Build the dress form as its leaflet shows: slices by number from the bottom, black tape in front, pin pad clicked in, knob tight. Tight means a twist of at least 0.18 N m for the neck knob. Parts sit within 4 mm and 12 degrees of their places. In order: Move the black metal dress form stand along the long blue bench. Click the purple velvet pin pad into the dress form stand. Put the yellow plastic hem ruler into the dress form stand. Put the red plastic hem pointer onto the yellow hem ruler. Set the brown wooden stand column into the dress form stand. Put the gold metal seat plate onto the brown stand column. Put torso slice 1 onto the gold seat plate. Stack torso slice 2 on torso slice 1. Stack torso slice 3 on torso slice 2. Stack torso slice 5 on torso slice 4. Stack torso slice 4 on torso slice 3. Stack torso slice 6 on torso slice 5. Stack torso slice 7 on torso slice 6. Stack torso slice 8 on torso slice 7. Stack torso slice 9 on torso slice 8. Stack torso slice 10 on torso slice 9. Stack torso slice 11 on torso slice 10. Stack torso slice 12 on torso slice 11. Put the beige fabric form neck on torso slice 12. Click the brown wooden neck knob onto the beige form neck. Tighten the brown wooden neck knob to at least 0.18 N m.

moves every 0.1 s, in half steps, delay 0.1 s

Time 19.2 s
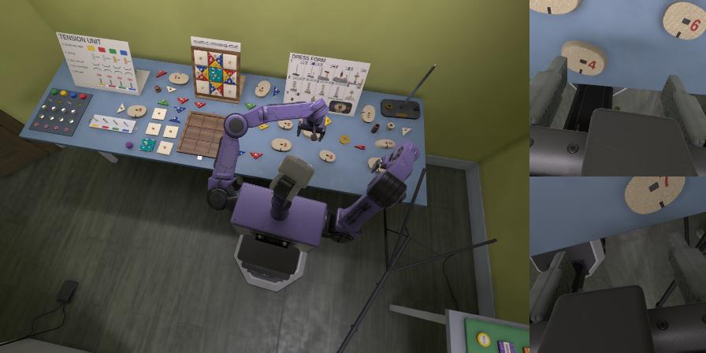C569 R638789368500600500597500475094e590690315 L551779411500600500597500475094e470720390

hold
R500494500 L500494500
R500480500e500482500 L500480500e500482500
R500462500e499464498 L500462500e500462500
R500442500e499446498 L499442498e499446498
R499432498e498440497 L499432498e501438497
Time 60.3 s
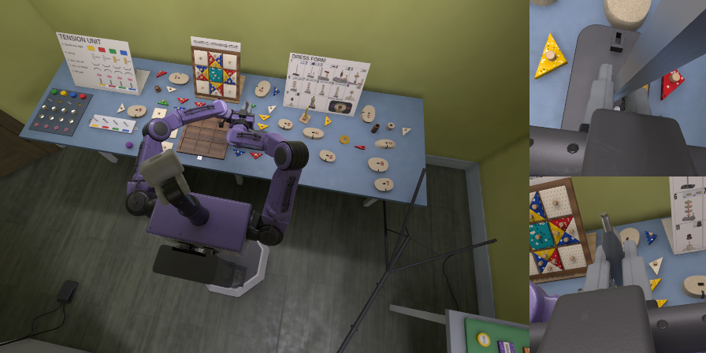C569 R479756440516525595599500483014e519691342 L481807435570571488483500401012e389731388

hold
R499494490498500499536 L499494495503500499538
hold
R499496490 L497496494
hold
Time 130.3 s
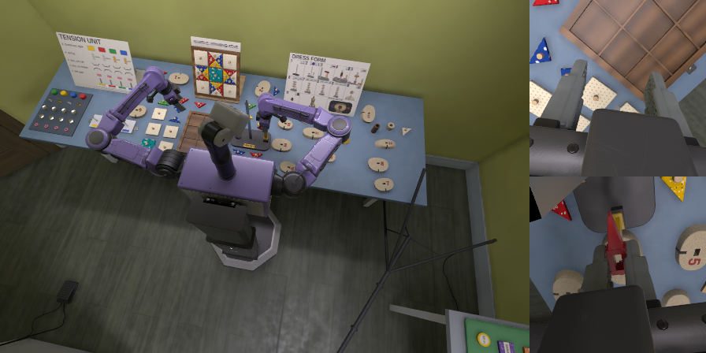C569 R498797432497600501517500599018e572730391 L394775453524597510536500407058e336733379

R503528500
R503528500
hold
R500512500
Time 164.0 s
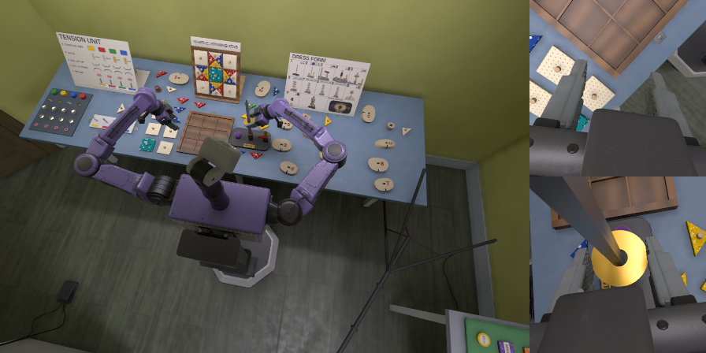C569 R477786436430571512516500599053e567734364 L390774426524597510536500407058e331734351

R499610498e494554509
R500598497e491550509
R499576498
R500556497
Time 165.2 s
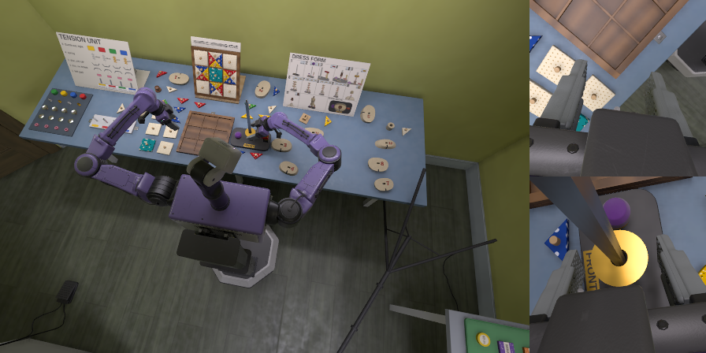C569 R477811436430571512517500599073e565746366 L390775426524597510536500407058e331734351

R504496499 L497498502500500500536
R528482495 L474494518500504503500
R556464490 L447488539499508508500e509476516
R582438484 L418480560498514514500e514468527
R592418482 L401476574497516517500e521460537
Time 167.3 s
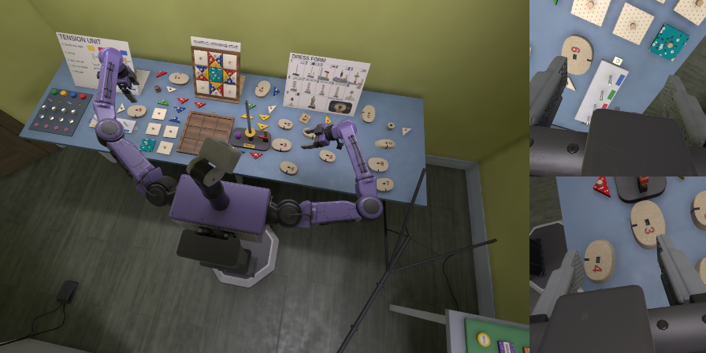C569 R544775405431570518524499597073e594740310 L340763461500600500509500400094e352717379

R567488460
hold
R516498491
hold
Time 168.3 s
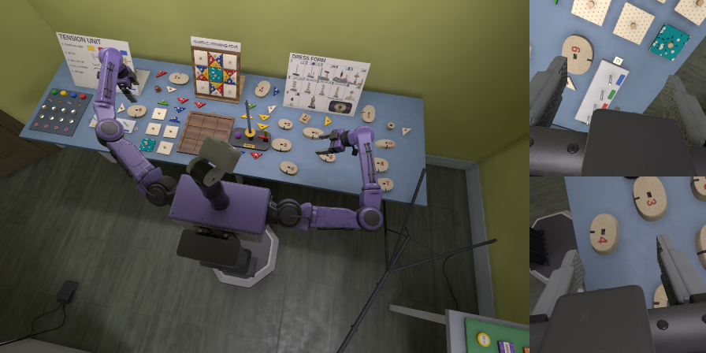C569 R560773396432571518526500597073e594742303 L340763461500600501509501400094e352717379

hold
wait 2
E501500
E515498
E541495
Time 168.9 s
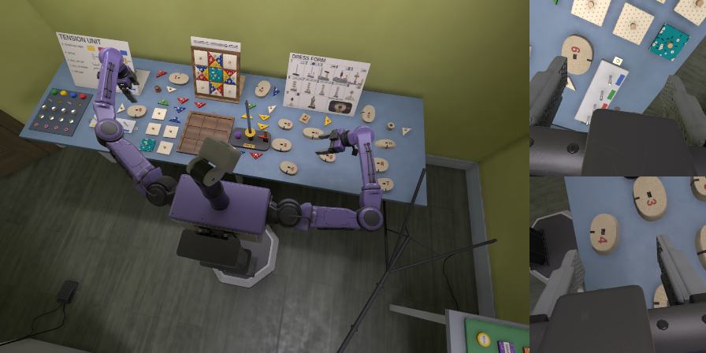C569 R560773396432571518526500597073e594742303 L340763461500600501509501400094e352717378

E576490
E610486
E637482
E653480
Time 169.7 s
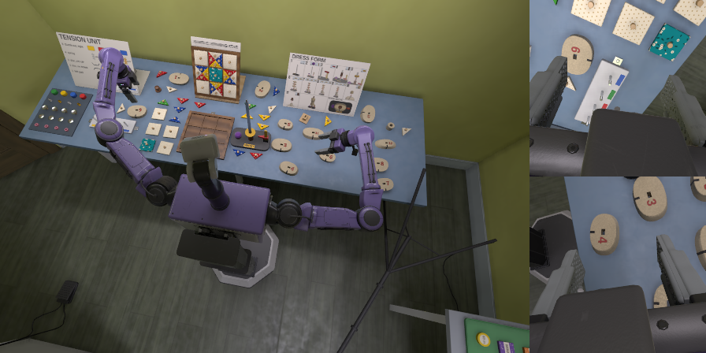C569 R560773396432571518526500597073e594742303 L340763461500600501509501400094e352717378

E563492
hold
hold
hold
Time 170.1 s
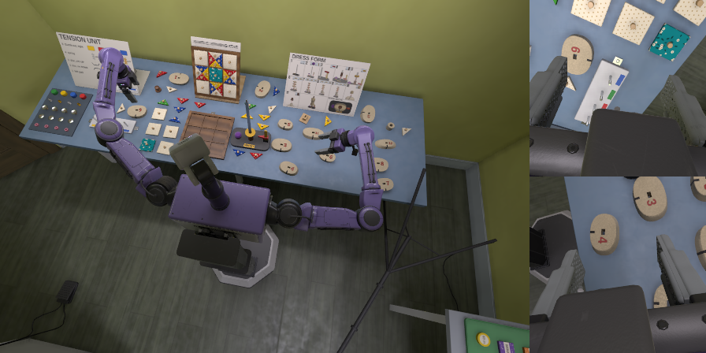C569 R560773396432571518526500597073e594742303 L340763461500600501509501400094e352717378

hold
hold
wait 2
B496500507
B489500520
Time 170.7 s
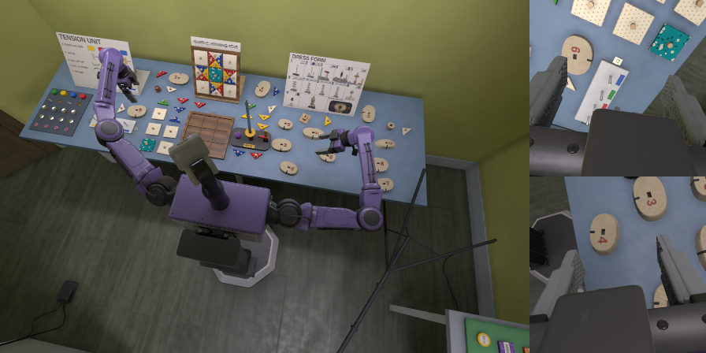C569 R560773396432571518526500597073e594742303 L340763461500600501509501400094e352717378

L497498498 B479499537
R494496495 L493498492 B471499552
L490498490501498498500 B464498563
B459497571
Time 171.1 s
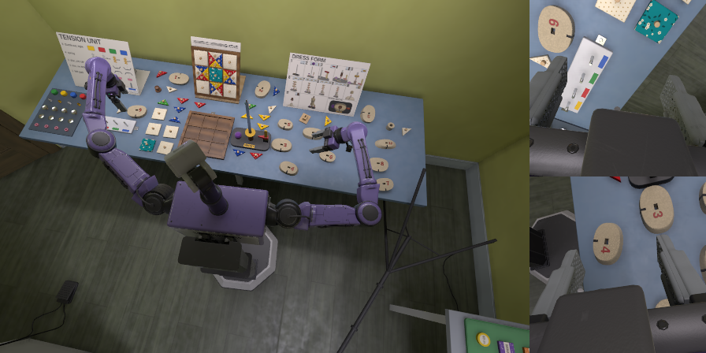C569 R551773398430571512517500599073e592742308 L326763444499600500517500402094e345717362

R500500500 L498498496 B456497577
R500500500500498500500 B455497577
B457497574
L502498499 B460497569
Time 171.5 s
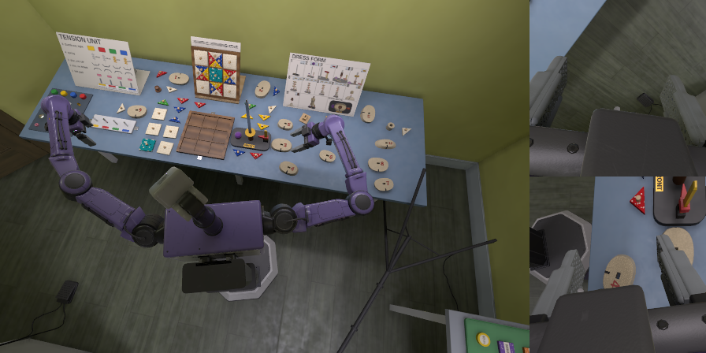C569 R527773398429571497497500600073e587742318 L298763396500600501538500407094e333717320

B466498558
R502502503 L502500503 B474499544
L504500507 B483499529
R506504506 B492500515
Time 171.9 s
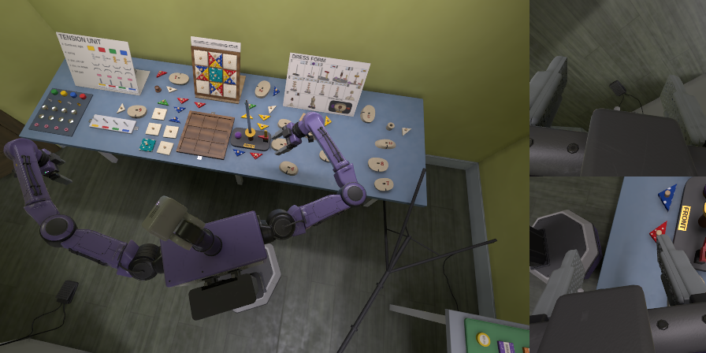C569 R508772393431571485479500598073e581742326 L283763353500600501553501415094e331717285

R505504504500502500500 L504502512 B502500504
R504502503 B513500499
B524500500
B535500501
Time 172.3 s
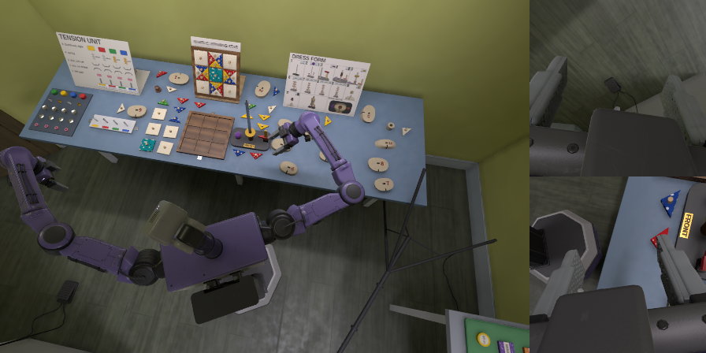C569 R506772394431571484477500597073e579742329 L282762349500600501555501417094e331717282

B545500501
B553500500
B560500500
B566500500
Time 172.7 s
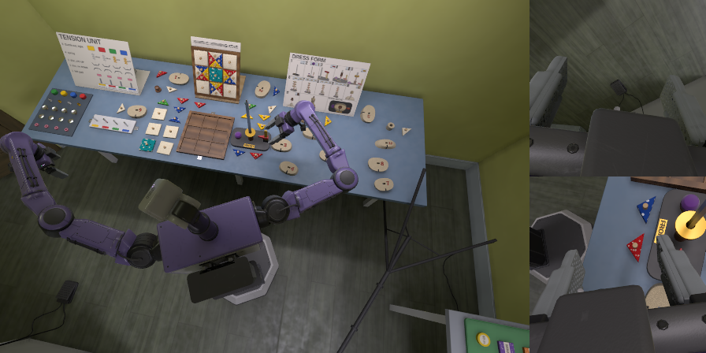C569 R501772410431571484477500597073e574742344 L276763365500600501555501417094e326717298

B571500500
B573500499
B574500499
B574500499
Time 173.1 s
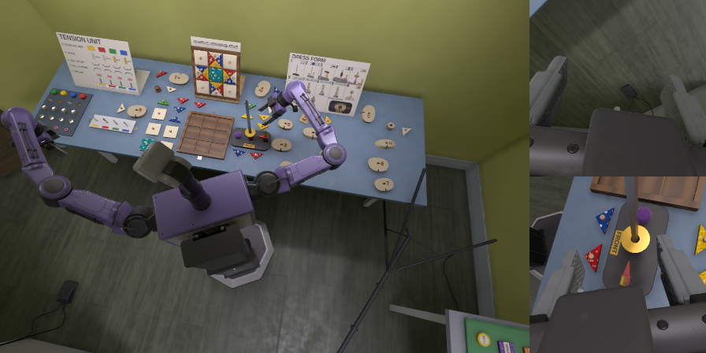C569 R494772433431571484477500597073e566742370 L269763388500600501555501417094e317717324

B572500499
B568500499
B562500500
B555500500
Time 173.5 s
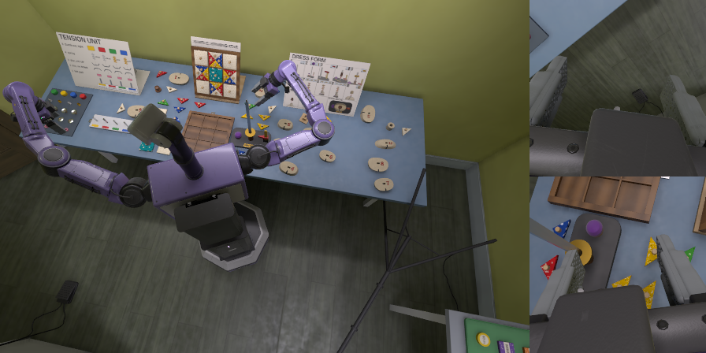C569 R484773465431571484478500597073e557742397 L259763420500600500555500416094e308717352

B547500500
B537500499
B527500500
B517500500
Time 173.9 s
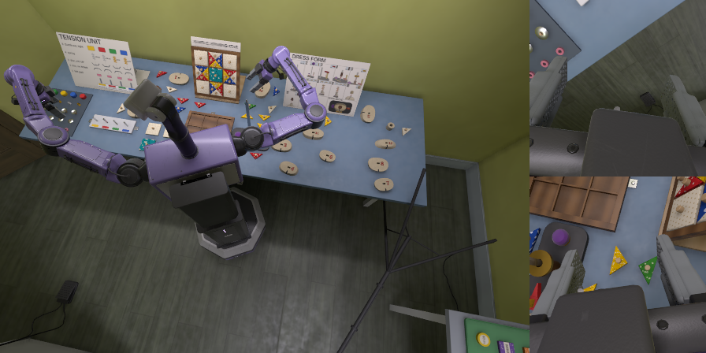C569 R478773484431571484478500597073e551742416 L253763439500600500555500416094e302717371

B507500499
B501500492
B499500480
L502498499500502500500 B500500467
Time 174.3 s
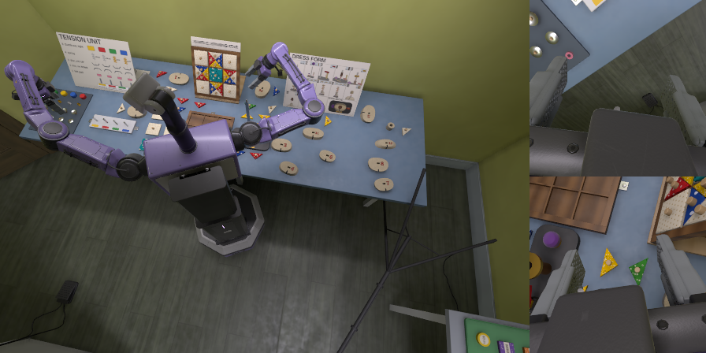C569 R477773487431571484478500598073e550742420 L252763444500600500554500416094e301717375

R504502503 L503500505 B500500455
L504500507 B500500444
R504500500 B500500434
L503498501 B500500427
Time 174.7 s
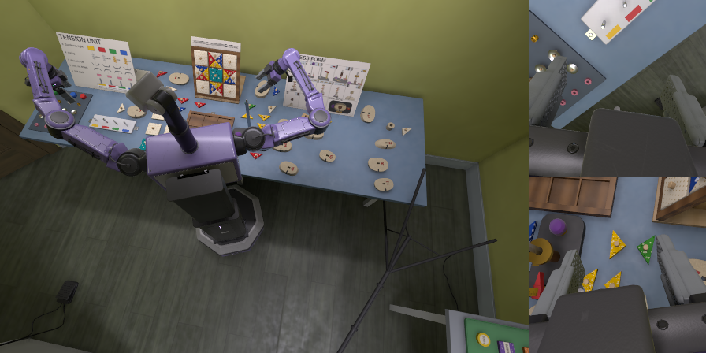C569 R492773481430571492489500599073e557742405 L263763463500600500544500410094e304717390

B500500422
R502500499 B500500418
L501500501 B500500415
B500500415
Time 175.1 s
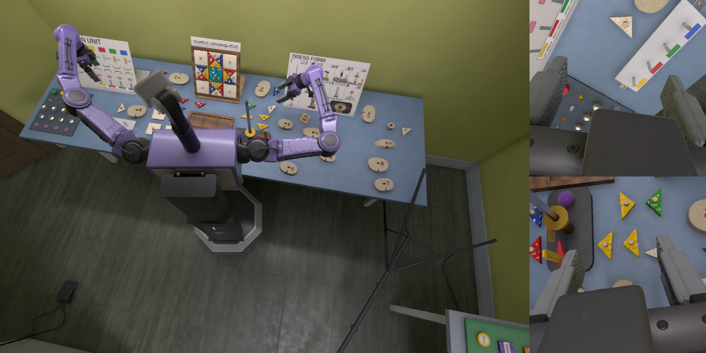C569 R517773464430571508511500599073e564742377 L290763496500600500524500403094e315717417

B500500417
B500500422
B500500428
B500499437
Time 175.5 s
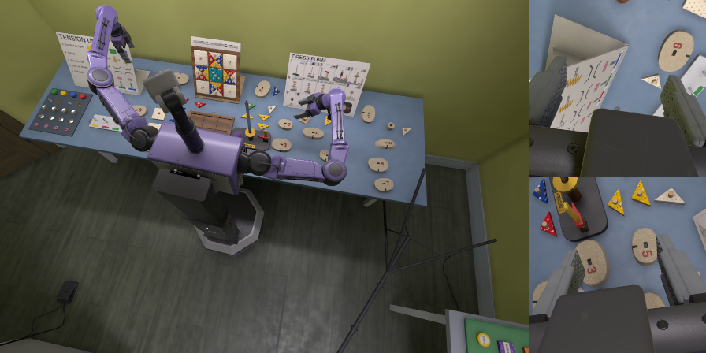C569 R540773441433571524533500594073e565742346 L326763525500600500501500400094e332717441

B500499446
L498500499 B500499457
R497498501 L496500498 B500499468
B500499481
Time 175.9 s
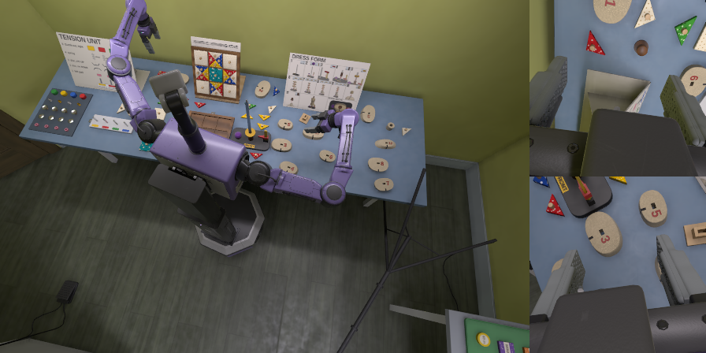C569 R551773425438571533547500588073e562742324 L352763538500600500486500401094e346717456

R497500503 L494500500
R497500503 L494500500
hold
hold
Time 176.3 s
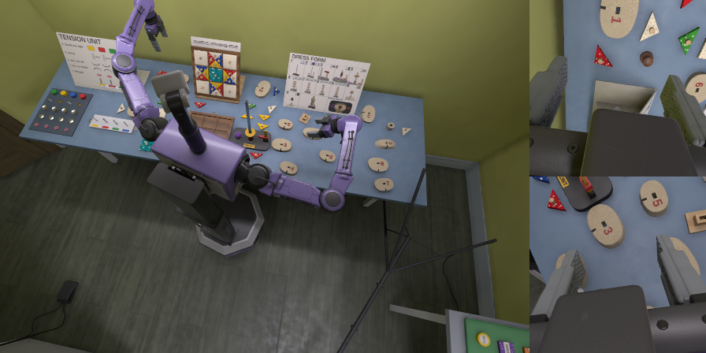C569 R554773419439571536551500586073e561742320 L360763541500600500481500402094e349717459

hold
hold
hold
hold
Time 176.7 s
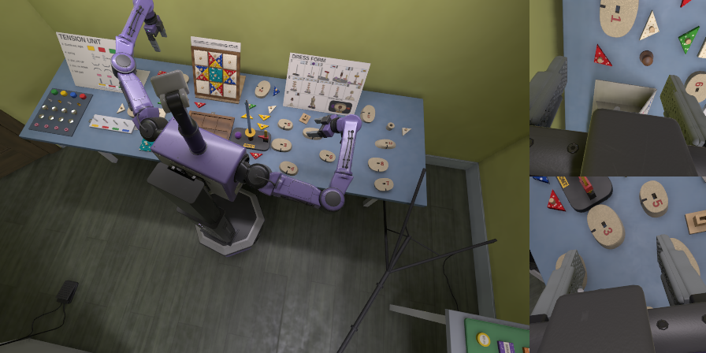C569 R554773419439571536551500586073e561742320 L360763541500600500482500402094e349717458

L498532499 B500500500
L497566501
L496606501
L494630500
L492642499
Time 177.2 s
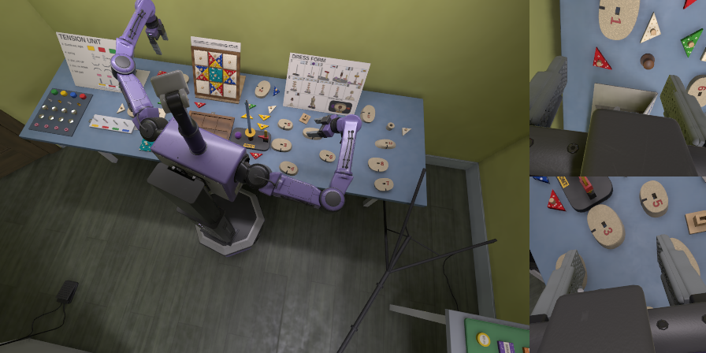C569 R554773419439571536551500586073e561742320 L360768541500600500482500402094e348719458

L492646499
L492644499
L492642497500498500500e498552512
L492628497
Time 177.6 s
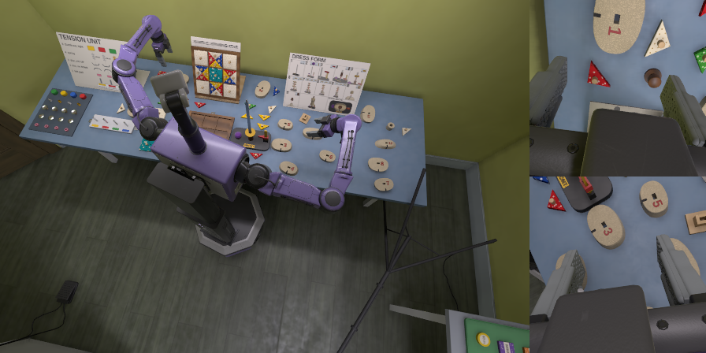C569 R554773419439571536551500586073e561742320 L358792541500600500482500402094e345726459

L494610498
L496574499
L498540499
hold
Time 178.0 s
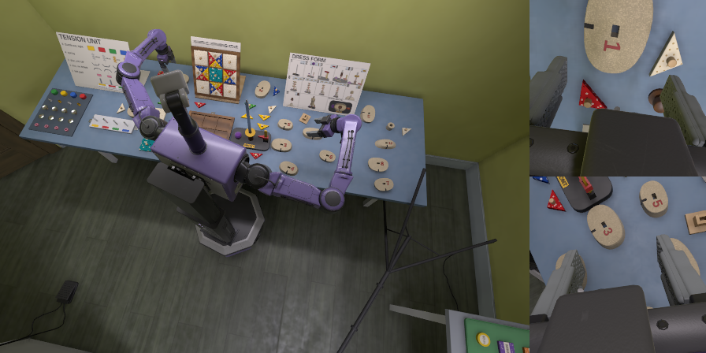C569 R554773419439571536551500586073e561742320 L357810541500600499482499402094e346733461

hold
hold
hold
L508524501
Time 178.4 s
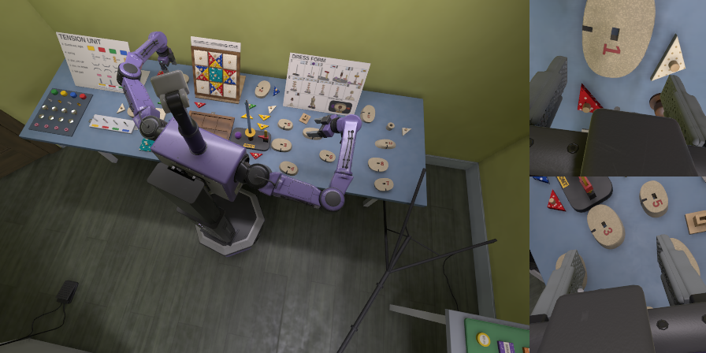C569 R554773419439571536551500586073e561742320 L357812541500600500482500402094e346733461

L517546500
L525570500500502500500
L527578501
L523574502
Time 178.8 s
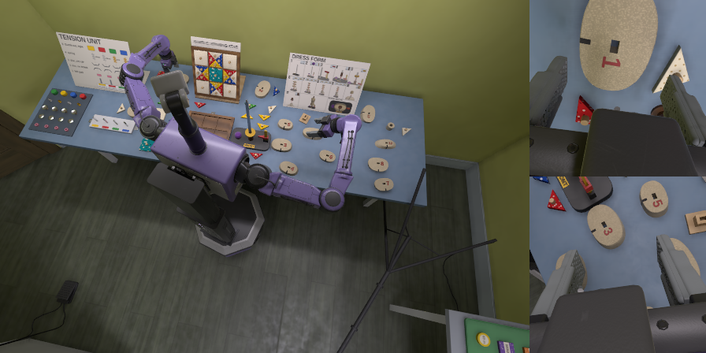C569 R554773419439571536551500586073e561742320 L360818541500600500482500402094e348735462

L515564501
L509556499
L504548499
L503534499
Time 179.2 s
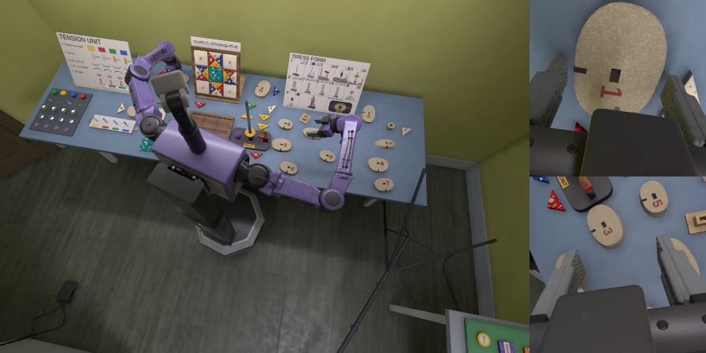C569 R554773419439571536551500586073e561742320 L362828541500600500482500402094e352740465

L500520500
hold
hold
hold
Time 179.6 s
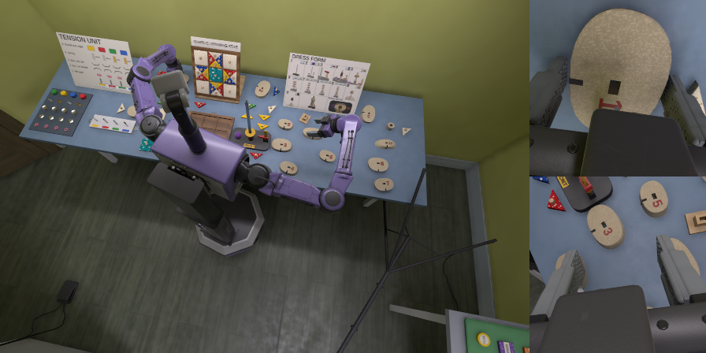C569 R554773419439571536551500586073e561742320 L362832541500600500482500402094e353742465

L500500500502500501460
L500500500500500500460
L498500499500500500460
hold
hold
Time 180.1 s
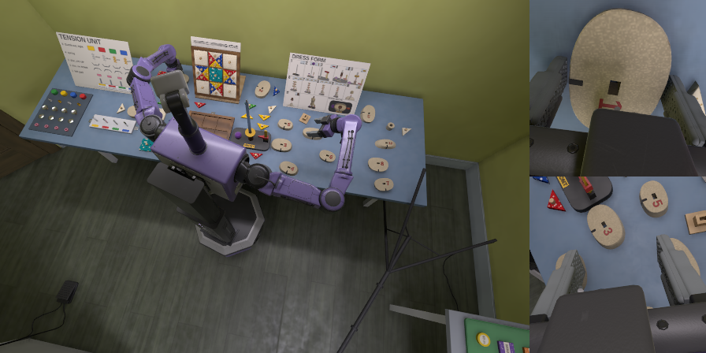C569 R554773419439571536551500586073e561742320 L362832541500600500482500402094e353742465

L500500500500500500490
L500496500500500500490
L500476500500500500490
L500452500
L500436500
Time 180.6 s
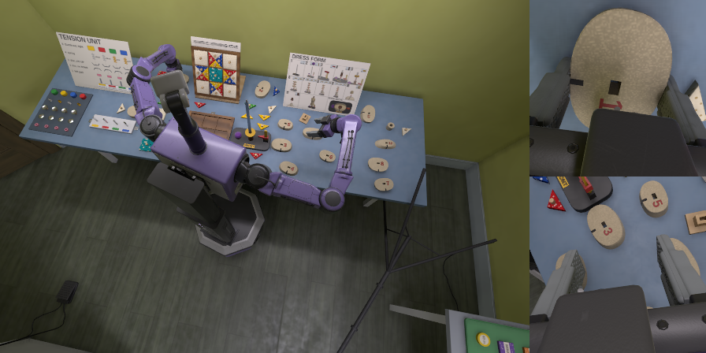C569 R554773419439571536551500586073e561742320 L362832541500600500482500402082e353742465

L500432500e477470486
L501450498
L501470498500500500500
hold
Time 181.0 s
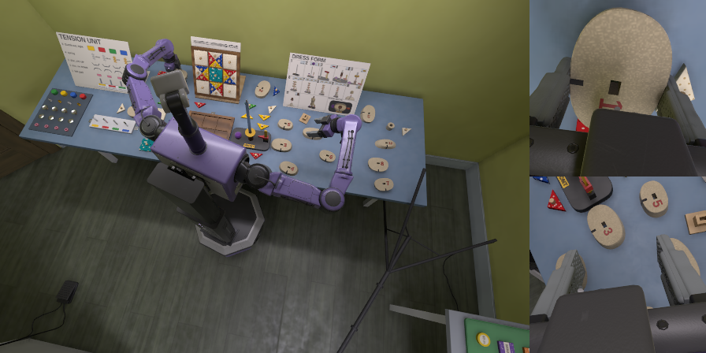C569 R554773419439571536551500586073e561742320 L362823541500600500482500402082e350737464

hold
hold
L500500500
L500496500
L500472500
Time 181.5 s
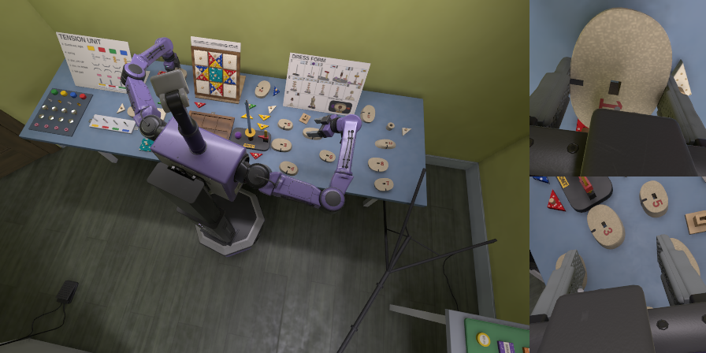C569 R554773419439571536551500586073e561742320 L362821541500600500482500402082e349736463

L502440501
L502408501
L501388498
L499390497
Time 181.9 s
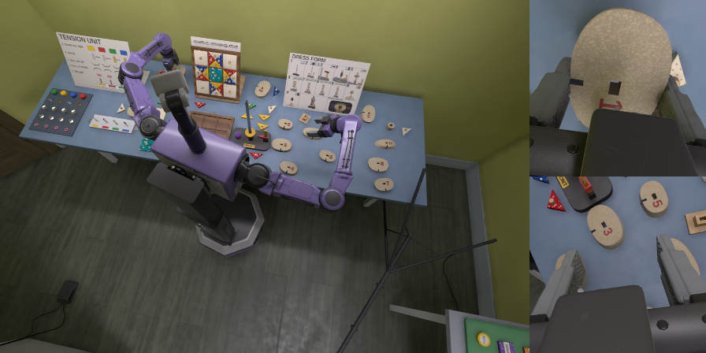C569 R554773419439571536551500586073e561742320 L362812541500600501482501402082e348733462

L499404497
L500434500
hold
hold
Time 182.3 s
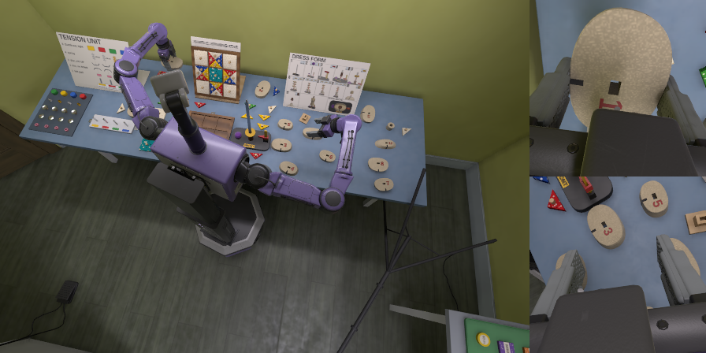C569 R554773419439571536551500586073e561742320 L362799541500600501482501402082e346728460

hold
hold
hold
B494500501
B483500503
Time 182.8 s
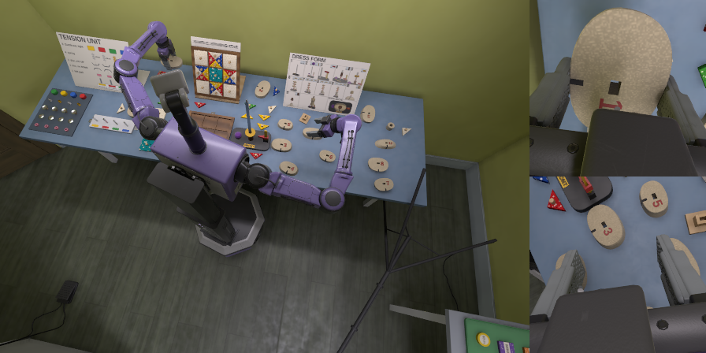C569 R554773419439571536551500586073e561742320 L362797541500600500482500402082e346727460

B469500505
B457500506
B446500508
B438500510
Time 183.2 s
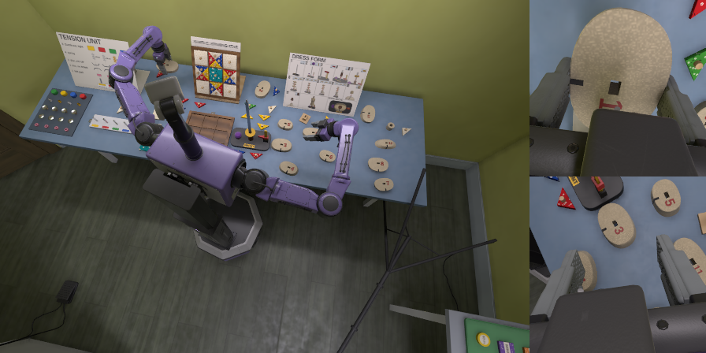C569 R549773412439571535549500587073e557742313 L356798531500600500483500401082e340727449

B433499512
B431499513
B431499513
B433499510
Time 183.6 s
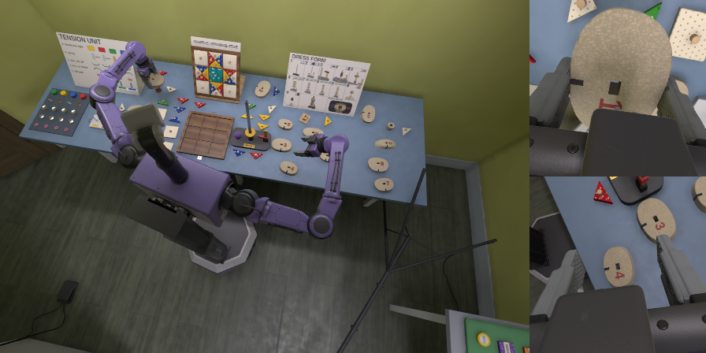C569 R536773392438571533547500589073e548742293 L339797504500600500486500401082e326727423

B439500510
B447500509
B458500508
B470500507
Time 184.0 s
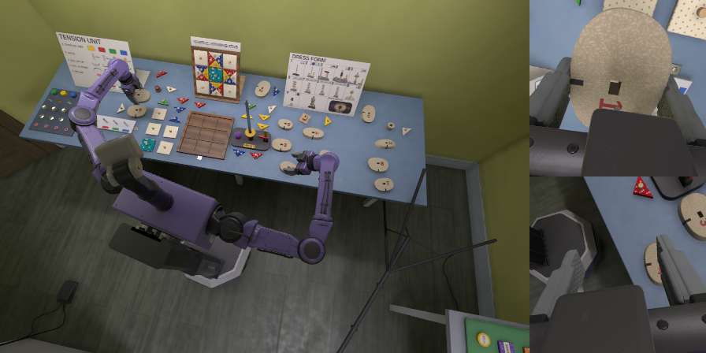C569 R524772371437571532544500590073e539742274 L325797479500600501489501401082e314727397

B483500503
B493500498
B497500488
B495500474
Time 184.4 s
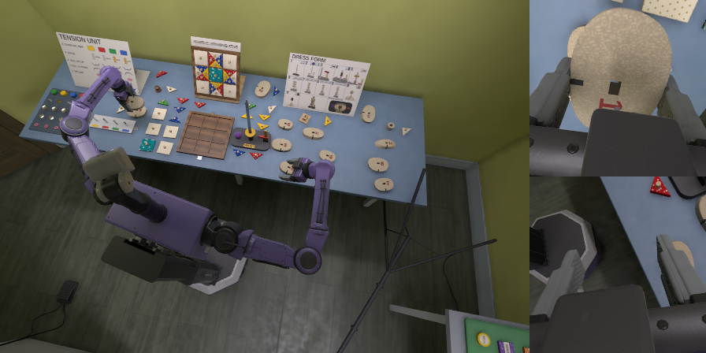C569 R520772365437571531543500590073e536742267 L319797470500600501490501401082e310727388

R502500496 L503498499 B491500458
R501498492 B487501445
L504494495 B485501434
L504498499 B483501426
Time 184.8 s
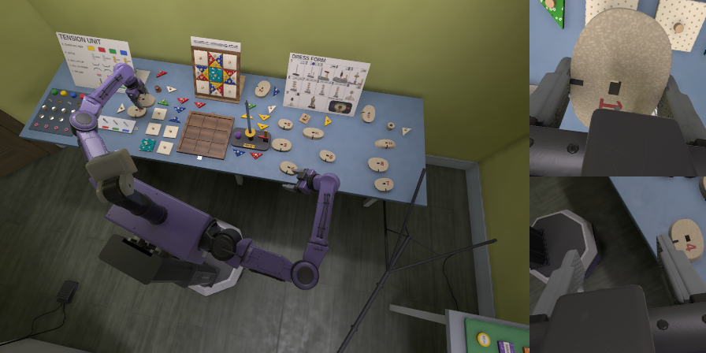C569 R526773350440571537552500585073e532742251 L337797475500600500480500402082e319727394

R502500499 L504500501 B482501422
B481501419
L500498500 B481501419
B482501422
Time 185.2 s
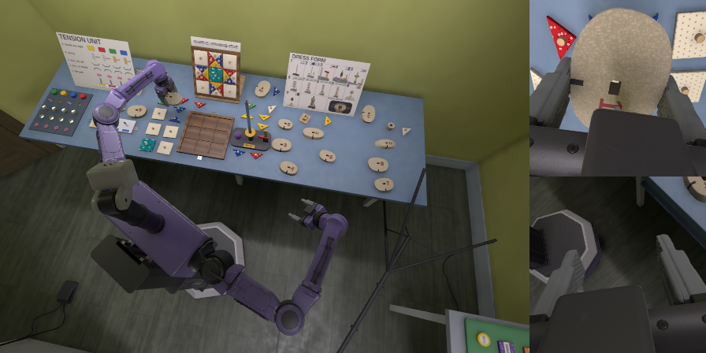C569 R533773316449571549569500572073e517742218 L375797479500600500460500408082e340727403

B483501428
B485501437
L498502502 B488501449
R498500504 B491501462
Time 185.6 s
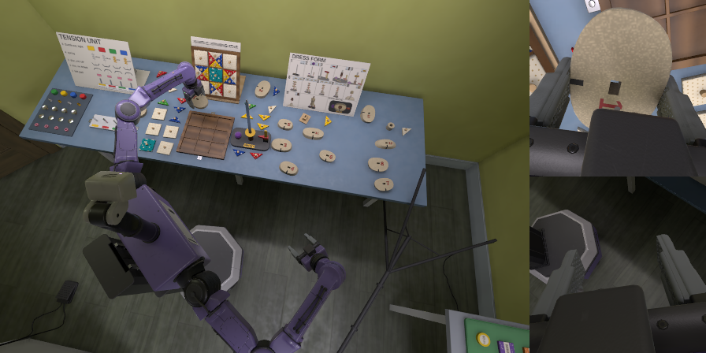C569 R532773282460571558582500557073e496742190 L410797474500600500442500419082e361727407

L496502503 B495500477
L496502503
R499500506 L494502503
hold
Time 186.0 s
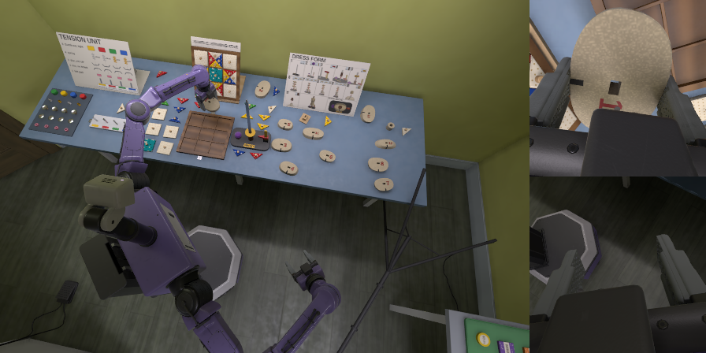C569 R530773270465571561586500550073e487742181 L423797470500600500436500423082e369727408

hold
R500500498
hold
hold
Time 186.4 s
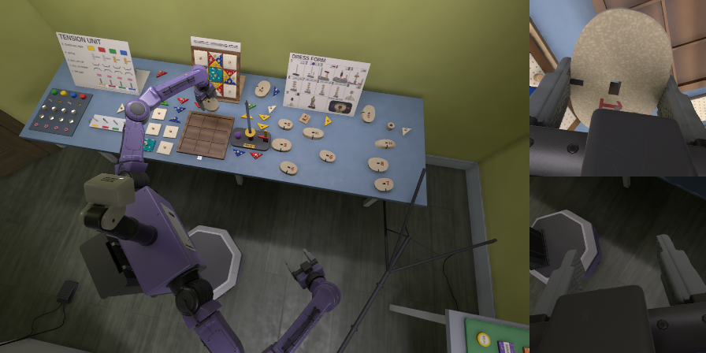C569 R530773272464571561586500551073e488742181 L422797471500600500436500423082e368727408

R500500500
hold
hold
hold
